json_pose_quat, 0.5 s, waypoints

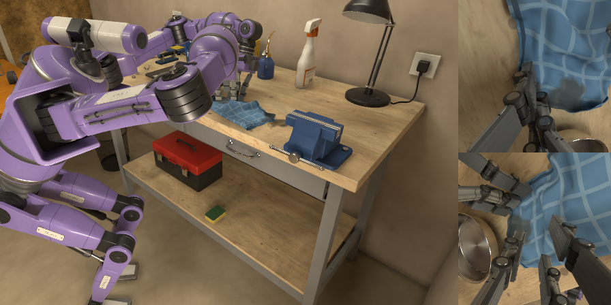R 567 125 974, 7 49 -87, -9 -87 -49, 25. L 607 207 918, -23 -21 -95, -65 -69 31, 0. Camera 517 -917 1397, 5 83 -55, 100 -6 0
{"right": {"position": [0.567, 0.125, 0.974], "rotation": [0.253, -0.966, 0.053, -0.024], "gripper": 0.025}, "left": {"position": [0.607, 0.207, 0.918], "rotation": [0.143, 0.917, -0.367, -0.066], "gripper": 0.000}}

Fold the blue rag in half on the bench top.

{"right": {"position": [0.625, 0.074, 1.028], "rotation": [0.164, -0.974, 0.157, -0.022], "gripper": 0.092}, "left": {"position": [0.607, 0.207, 0.915], "rotation": [0.144, 0.917, -0.367, -0.065]}}
